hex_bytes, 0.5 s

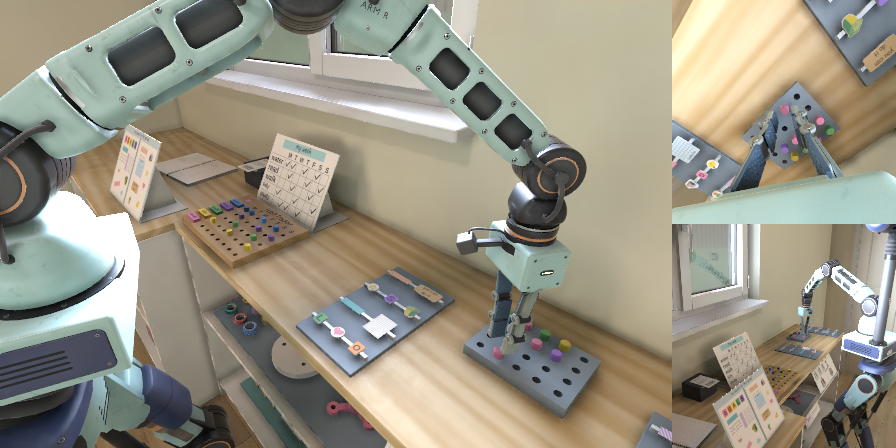R 258 449 453, 1 100 1, -18 -1 98, 24. Base. Camera 1281, -1 48 88, 100 2 0

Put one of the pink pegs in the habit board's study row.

7FB8118C1800800800D28800800800
